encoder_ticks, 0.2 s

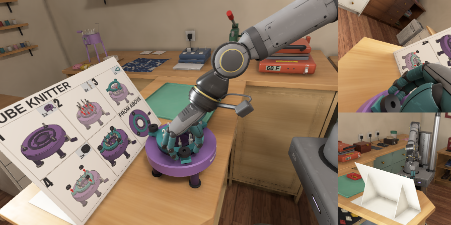R joints -18 3 -6 113 17 29 -26, 481 129 120, -1 -1 -100, 90 44 -2, 37, tips 13 15 104, 18 64 105, 3 64 105. Torso joints 539. Base. Camera 419 448 425, 23 -82 -52, -97 -20 -11
1846,2086,1984,3339,2240,2378,1750,37,13,15,104,18,64,105,3,64,105,539,0,0,2048

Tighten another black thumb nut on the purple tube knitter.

1945,2162,2005,3243,2500,2579,1213,37,13,15,104,18,63,105,3,64,105,539,0,0,2048
